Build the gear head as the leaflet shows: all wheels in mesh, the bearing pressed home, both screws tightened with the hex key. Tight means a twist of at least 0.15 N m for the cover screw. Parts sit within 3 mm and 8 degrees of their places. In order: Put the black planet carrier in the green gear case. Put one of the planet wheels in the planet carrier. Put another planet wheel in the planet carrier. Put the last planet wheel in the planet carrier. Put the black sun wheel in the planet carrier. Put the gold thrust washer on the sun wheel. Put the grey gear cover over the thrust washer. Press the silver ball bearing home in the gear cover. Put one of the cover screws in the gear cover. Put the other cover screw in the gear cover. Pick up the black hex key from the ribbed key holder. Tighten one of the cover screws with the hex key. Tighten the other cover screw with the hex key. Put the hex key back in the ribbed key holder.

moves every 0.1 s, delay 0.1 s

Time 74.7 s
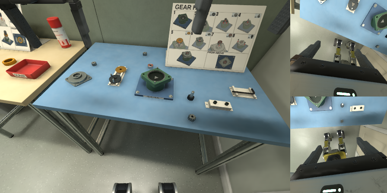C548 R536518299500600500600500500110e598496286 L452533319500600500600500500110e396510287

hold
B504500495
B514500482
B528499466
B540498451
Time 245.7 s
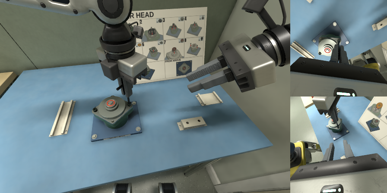C548 R527548305424564511515501599030e626512254 L487564310500600501557501418006e418496295

L500500500499550500500e497512505
L500500500500551500500e497511504
L500500500500551500500e497511504
L501500500500551500500e498510504
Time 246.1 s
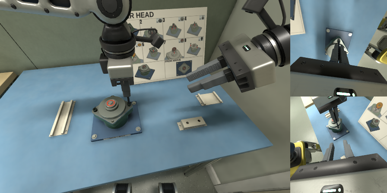C548 R527548305424564511515501599030e626513254 L487565310500600501483501402006e417502297

L501500500499551500500e499510503
L501500500499551500500e499510503
L501500500500551500500e498510503
L501499500500551499500e498509503
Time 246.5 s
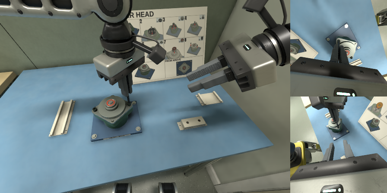C548 R527548305424564511515501599030e626512254 L487564311500600501418500443006e417506298

L501499500499551499500e499509503
L501500500499551500500e500509503
L501500499500551500500e500509502
L501500499500551499500e500508502
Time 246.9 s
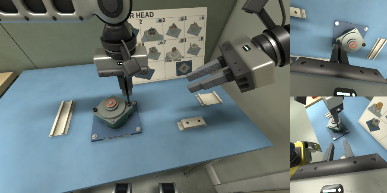C548 R527548305424564511515501599030e626512254 L488564311499600500400499507006e417509299

L501500499500551499500e499508502
L501500499500548500500e500508502
L501500499499530500500e500505501
hold
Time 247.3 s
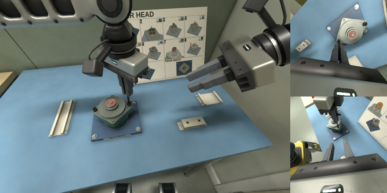C548 R527548305424564511515501599030e626512254 L488564311500600500426500567006e417512300

hold
hold
L500497499500498500500
L500493499500493500500
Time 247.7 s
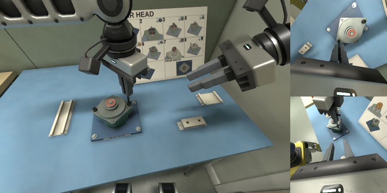C548 R527548305424564511515501599030e626512254 L488563311500600501424499565006e417512300

L500494499499475499500
L500498500500456500500
L499500501500448500500e500490498
L499500501500448500500e500488497
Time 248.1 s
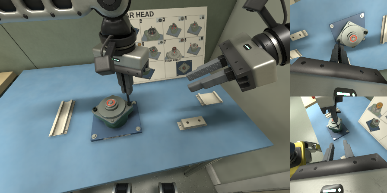C548 R527548305424564511515501599030e626512254 L488563311500600500401500515006e416509299

L499500500500448500500e500490496
L499500500500447500500e500491496
L499500500500447500500e500491497
L499500500500447500500e501490497
